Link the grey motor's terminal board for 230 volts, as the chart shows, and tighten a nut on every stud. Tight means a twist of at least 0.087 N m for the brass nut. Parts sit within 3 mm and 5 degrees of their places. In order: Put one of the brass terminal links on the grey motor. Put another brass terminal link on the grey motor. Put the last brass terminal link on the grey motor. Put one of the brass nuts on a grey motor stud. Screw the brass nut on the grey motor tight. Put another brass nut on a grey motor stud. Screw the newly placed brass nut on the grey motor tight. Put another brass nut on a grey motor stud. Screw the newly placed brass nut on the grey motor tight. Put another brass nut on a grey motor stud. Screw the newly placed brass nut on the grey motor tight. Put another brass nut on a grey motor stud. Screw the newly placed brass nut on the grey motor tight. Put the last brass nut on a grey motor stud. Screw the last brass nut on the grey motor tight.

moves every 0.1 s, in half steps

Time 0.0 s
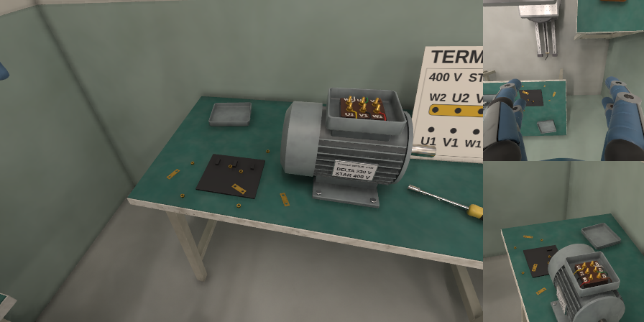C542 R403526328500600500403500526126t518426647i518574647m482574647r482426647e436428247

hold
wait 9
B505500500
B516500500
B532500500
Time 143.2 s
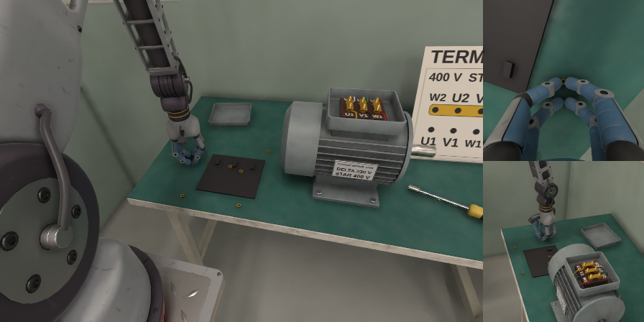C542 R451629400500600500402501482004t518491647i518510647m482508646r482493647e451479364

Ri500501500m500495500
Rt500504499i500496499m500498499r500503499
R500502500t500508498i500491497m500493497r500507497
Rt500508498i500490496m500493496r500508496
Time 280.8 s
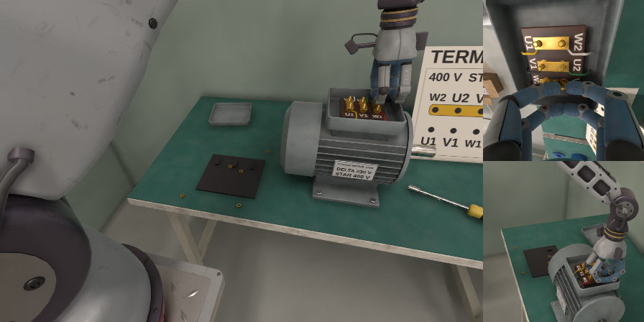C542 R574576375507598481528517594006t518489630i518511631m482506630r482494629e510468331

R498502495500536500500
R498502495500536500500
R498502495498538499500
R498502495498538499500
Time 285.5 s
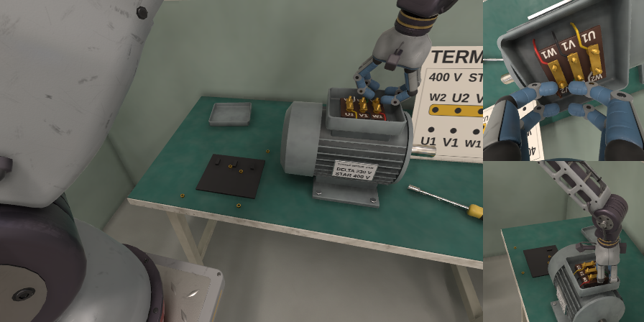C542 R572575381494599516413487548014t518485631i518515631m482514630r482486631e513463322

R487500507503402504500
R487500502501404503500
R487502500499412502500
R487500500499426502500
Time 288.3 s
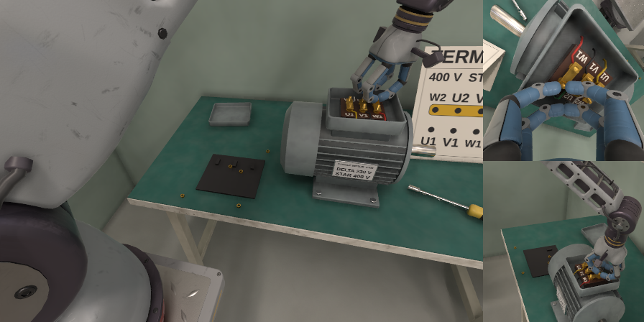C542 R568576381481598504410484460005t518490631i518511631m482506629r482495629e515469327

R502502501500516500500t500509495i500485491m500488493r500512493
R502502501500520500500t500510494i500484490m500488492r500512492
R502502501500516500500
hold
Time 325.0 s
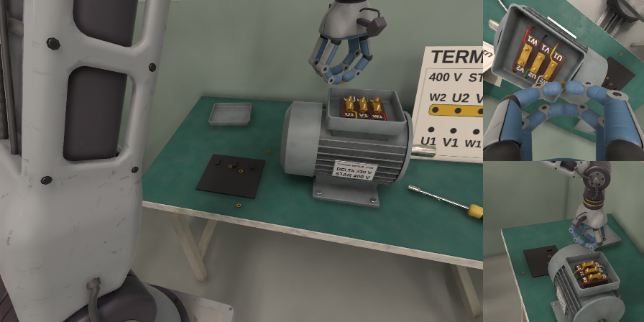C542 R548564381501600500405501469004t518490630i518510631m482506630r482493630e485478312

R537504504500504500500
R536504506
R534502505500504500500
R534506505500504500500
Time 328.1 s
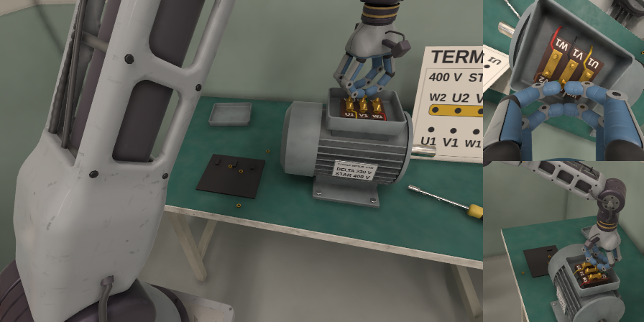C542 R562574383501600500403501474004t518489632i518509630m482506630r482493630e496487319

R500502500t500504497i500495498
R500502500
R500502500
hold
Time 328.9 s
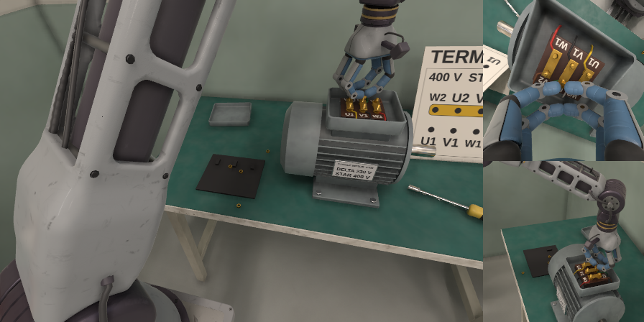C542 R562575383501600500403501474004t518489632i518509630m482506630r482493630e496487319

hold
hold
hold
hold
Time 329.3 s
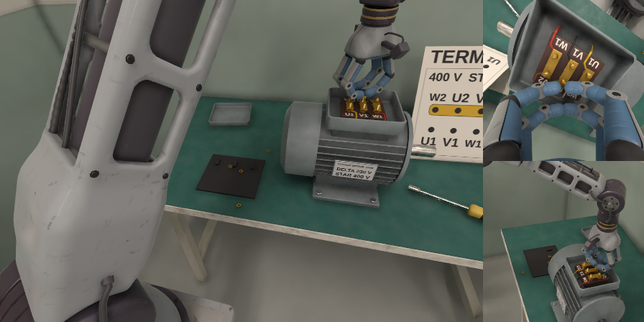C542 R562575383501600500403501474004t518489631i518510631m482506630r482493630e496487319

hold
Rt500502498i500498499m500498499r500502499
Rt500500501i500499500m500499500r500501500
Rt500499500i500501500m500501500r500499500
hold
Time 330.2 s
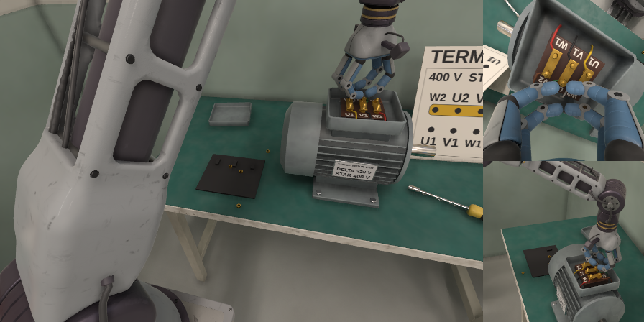C542 R562575383501600500403501474009t518487631i518512631m482510630r482490630e496487319

Rt500501499
hold
R501502498
hold
hold
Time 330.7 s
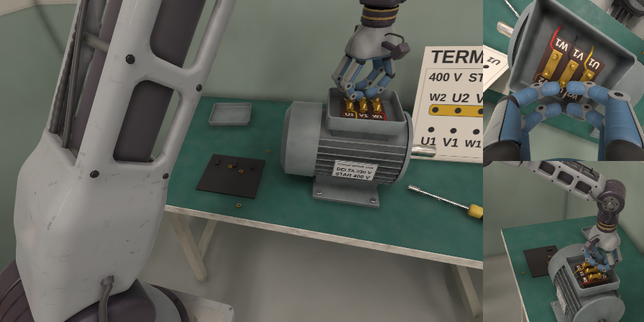C542 R562575383501600500403501474008t518488630i518512631m482512630r482489630e496487319

hold
R502502501500512500500t500498500i500502500m500502500r500497500
R504504502500524500500
R504506500500528500500m500502500r500498500
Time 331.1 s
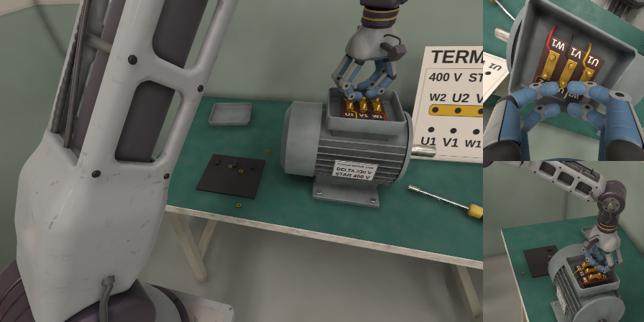C542 R562575383501600500401501485011t518486630i518513631m482513630r482486630e497487320

R504506500500526500500
R503504499500516500500
R500500500500506500500
hold
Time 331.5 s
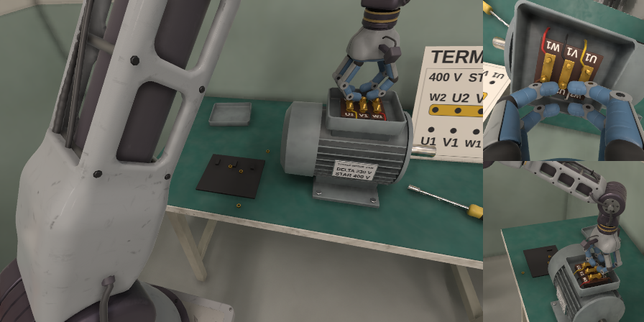C542 R563576383501600500400501495012t518486630i518514631m482514630r482486630e497488320

hold
Rt500502500i500498500m500498500r500502500
Rt500505500i500495500m500495500r500505500
Rt500505500
Rt500504500i500495500m500495500r500505500
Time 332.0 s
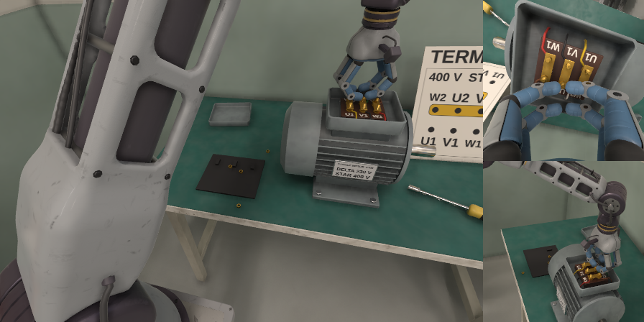C542 R563576383501600500400501495006t518489631i518511631m482510631r482490630e497488320

Rt500499500i500500499m500495500r500505500
R500502500i500500499m500495500r500505500
Rt500501499i500497498m500499499r500501499
Rt500504498i500494498m500497497r500503497
Ri500494498
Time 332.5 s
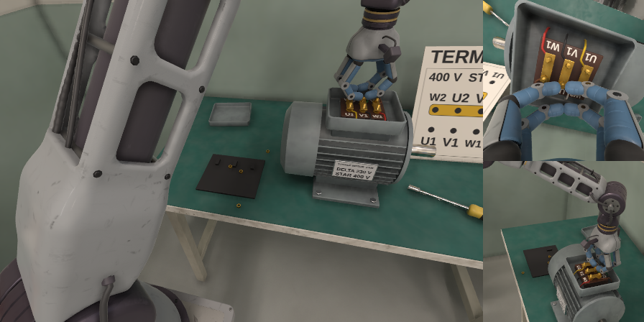C542 R563576383501600500400501495005t518489630i518510631m482506630r482494630e497488320

Rt500504498i500494498m500496498r500504498
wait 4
R502502501500506500500
R503502499500514500500
R505502498500524500500
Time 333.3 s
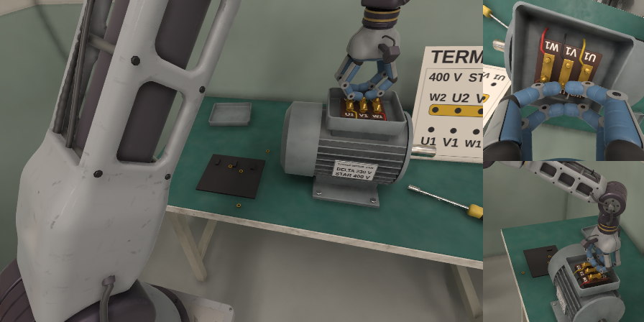C542 R563576383501600500400501500005t518489630i518510631m482506630r482494630e497488320

R507502499500532500500
R507502499500536500500
R507504499500538500500
R508504498500540500500
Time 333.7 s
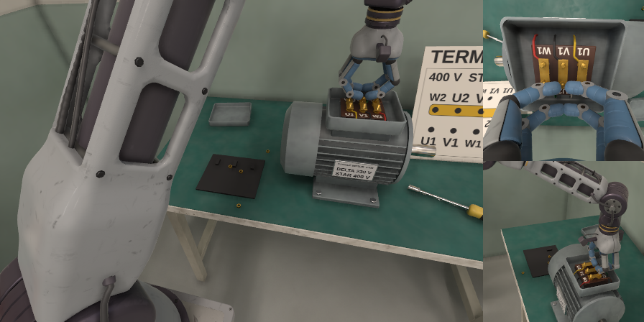C542 R564576383500600500403500525004t518490631i518510631m482506630r482494630e498488320

R506504497501540498500
R506504497501538498500
R506504497500538500500
R506504497500538500500
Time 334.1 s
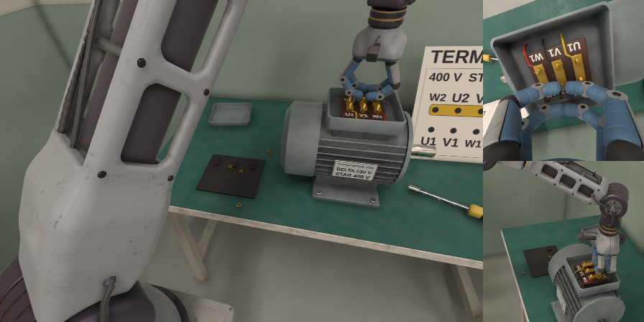C542 R565576383500600500414501551005t518490630i518510631m482506630r482494630e499489320

R506504494502538496500
R506502494501538494500
R505502496502538492500
R503502495501536489500
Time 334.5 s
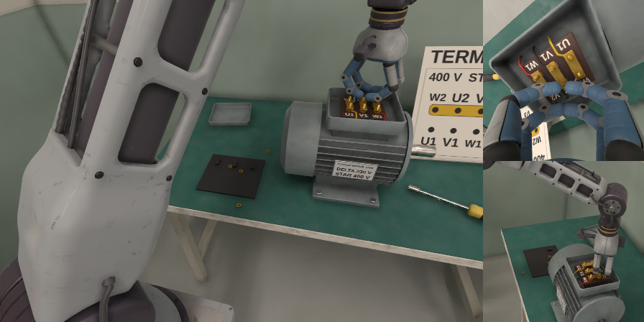C542 R566576382504600500432503573005t518490630i518510631m482506630r482494630e498488319

R503502495500536484500
R503502495498536483500
R502502496498534483500
R500502496498534483500
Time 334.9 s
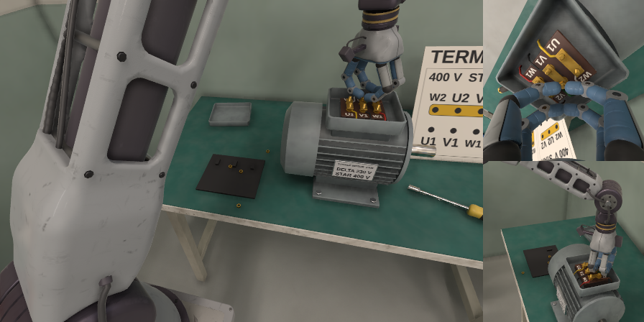C542 R567575381515599497453510588005t518489631i518510630m482506630r482494630e494486319

R500502496496534482500
R500502496495534484500
R500502496495534484500
R500502496495536484500
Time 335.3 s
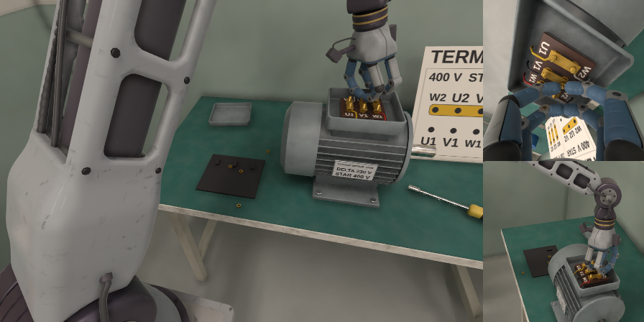C542 R568575380525596489478517596005t518489631i518510630m482506630r482494630e492485320

R500502496496536486500
R501502494497536489500
R499502493497536489500
R499502493498538492500
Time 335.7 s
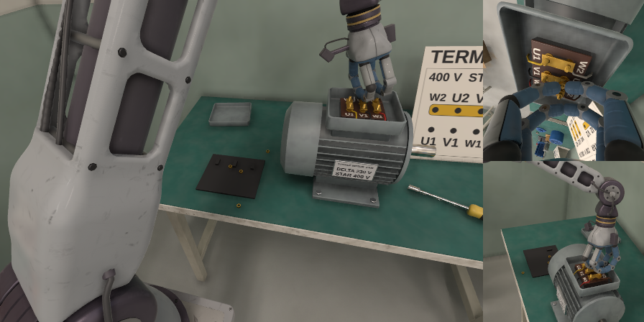C542 R568574378529593479506520598005t518489631i518510630m482506630r482494630e492487323

R499504493499538497500
R499504493501538498500
R499504493498538499500
R499504493498538499500
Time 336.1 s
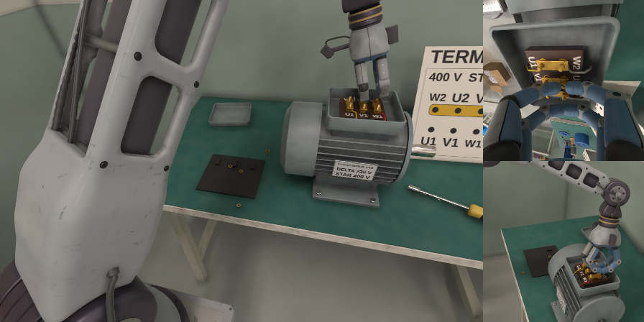C542 R568574377523593471533520592005t518489631i518510631m482506630r482494630e494490326

R499504493500538500500
R497504494500538500500
R497504494500538500500
R497504494500538500500
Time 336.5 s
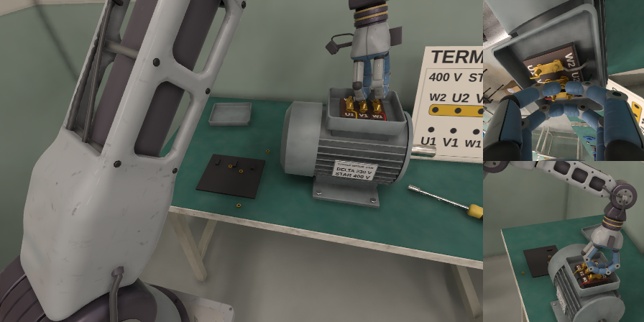C542 R567574376514593466557520579005t518490631i518510631m482506630r482494630e497493328

R497504494500540500500
R497504494498540499500
R496504495497538501500
R496504495499538502500
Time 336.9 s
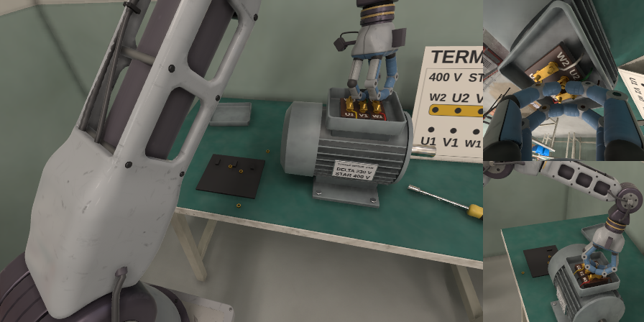C542 R566574375504593463578520560005t518490631i518510631m482506630r482494630e501496330

R496504495500538500500
R496504495500538500500
R495504497500538500500
R495504497500534500500
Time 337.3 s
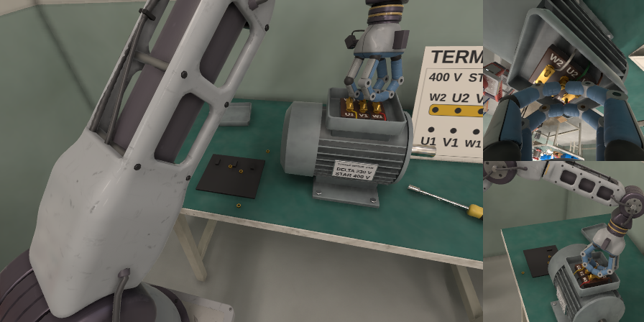C542 R565574374494593464591520536005t518490631i518510631m482506630r482494630e504499330

R496504498500528500500
R496504498497520501500
hold
R498504499500502500500
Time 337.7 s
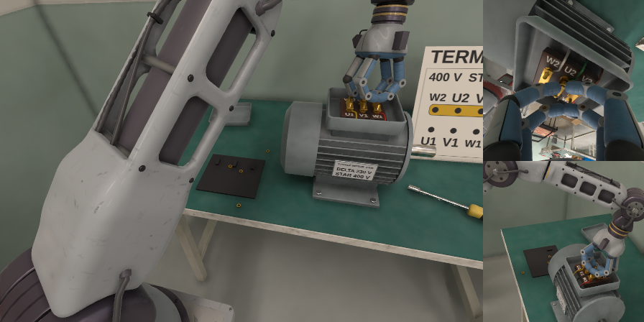C542 R564574374489593465595520522005t518490631i518510631m482506630r482494630e506500330

hold
hold
R500500500
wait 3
Rt500502499i500496499m500498499r500502499
Rt500501500i500499500m500499500r500501500
Rt500499500i500501500m500501500r500499500
hold
Rt500498500i500502500m500501500r500499500
Rt500498500i500502500m500501500r500499500
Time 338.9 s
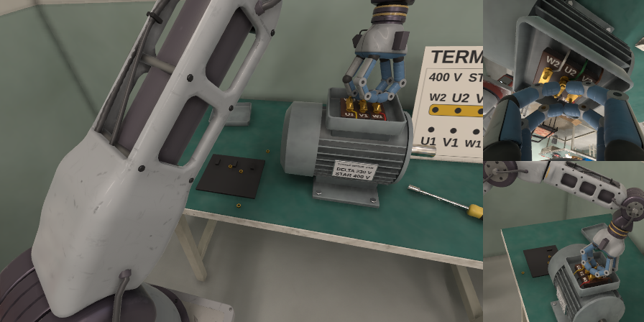C542 R564574374489593465595520522008t518488631i518512631m482508630r482492630e506500330

Rt500496500i500505500m500504500r500496500
Rt500497500i500503500m500506500r500494500
Rt500499500
Rm500504500r500496500
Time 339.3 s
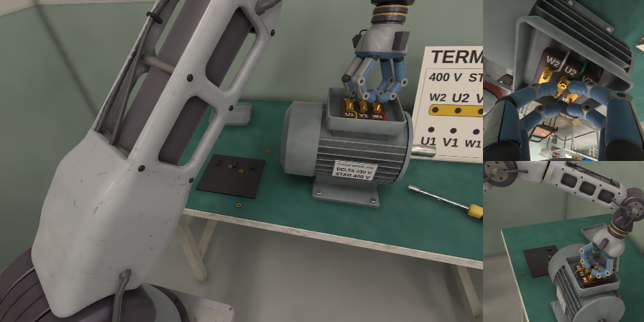C542 R564574374489593465595520522014t518485631i518515631m482513630r482487630e506500330

R500498500500498500500
R500496500500492500500
R502496501500478500500
R505498503500456500500
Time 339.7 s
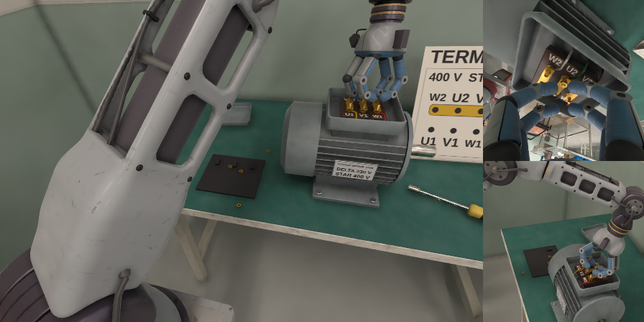C542 R565574374493593464592520533013t518486631i518515631m482514630r482486630e505499330

R508500506500432500500
R506498510500416500500
R507498513498406499500
R505498512498404499500
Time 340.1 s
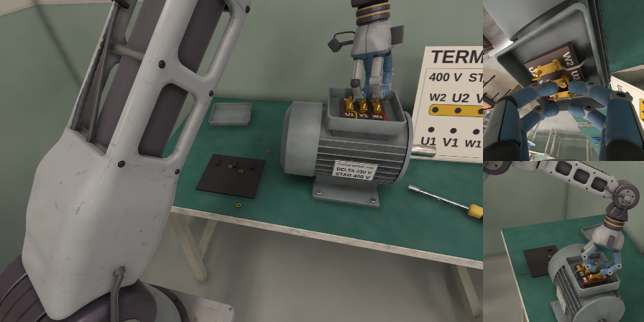C542 R567574376516593466554521581013t518486631i518515631m482514630r482486630e498494329

R503500511500404500500
R501498512500404500500
R500498513500402500500
R498500512500402500500
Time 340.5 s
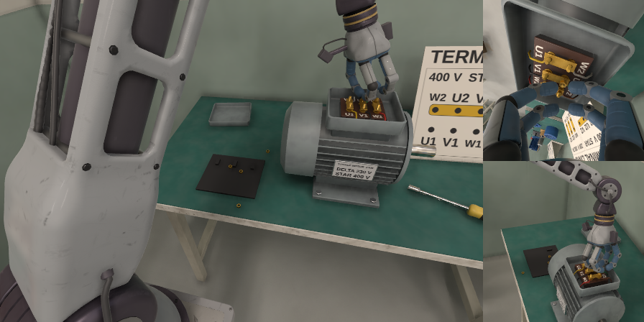C542 R568574379534593485487521597013t518486631i518515631m482514630r482486630e490485322

R495500509500408500500
R494500508500418500500
R493500505502432501500
R496504503502458501500
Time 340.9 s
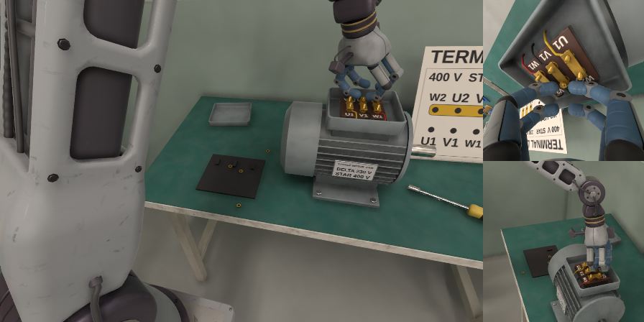C542 R567574381537593505437521575013t518486631i518515631m482514630r482486630e486479314

R499506502501480498500
R499506502
R498500499500498500500
R500500500
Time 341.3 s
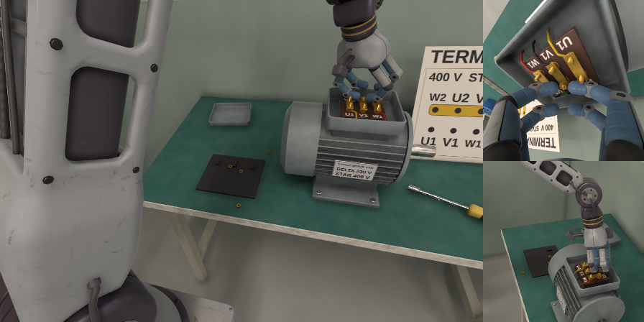C542 R566574382537593507433521572013t518486631i518515631m482514630r482486630e485479313

hold
Rt500504500i500497500m500498501r500502501
R502500501t500506500i500495500m500495501r500505501
Ri500495500m500495500r500505500
Rt500504500i500494500m500494500r500506500
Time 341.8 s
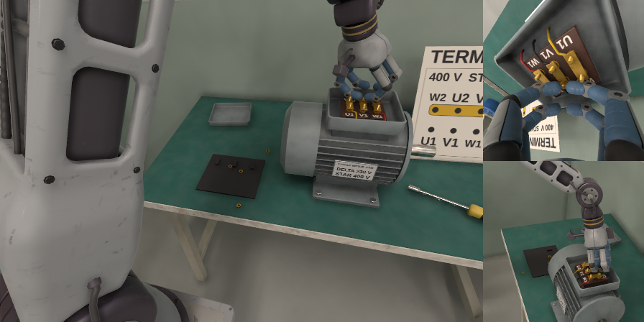C542 R567574382537593507433521572006t518490631i518512631m482511631r482489631e485479313

Rt500499499i500499499m500494499r500506499
Rm500495500r500505500
Rt500501498i500496497m500498498r500502498
Rt500504498i500493496m500496496r500504496
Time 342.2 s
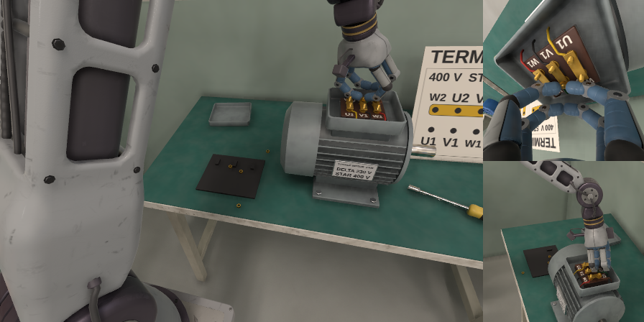C542 R567575382537593507434521572005t518490630i518511631m482506629r482494629e485479313

Rr500503497
Ri500493497m500497498r500503498
hold
R502500501500504500500
R503500499500512500500
R503500499500522500500
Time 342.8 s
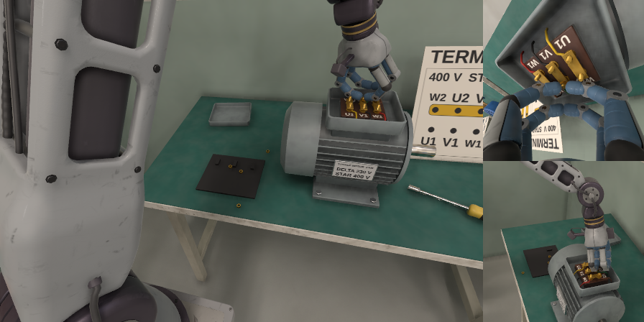C542 R567574382537593505438521576005t518490630i518511631m482506629r482494629e486479313

R503500499500530500500
R504502497500534500500
R504502497500536500500
R504502497500538500500
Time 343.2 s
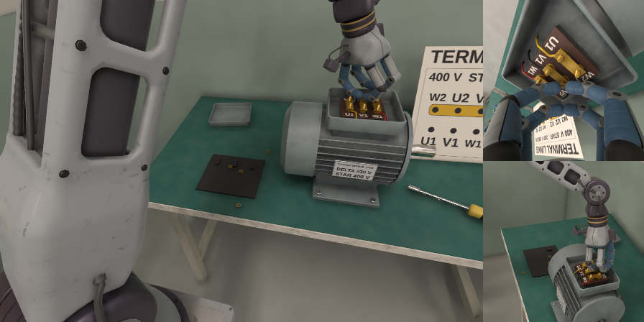C542 R567574381537593495459521589005t518490630i518511631m482506629r482494629e487481317

R504502497500538500500
R502502496501536498500
R502502496501536498500
R503504495500538500500
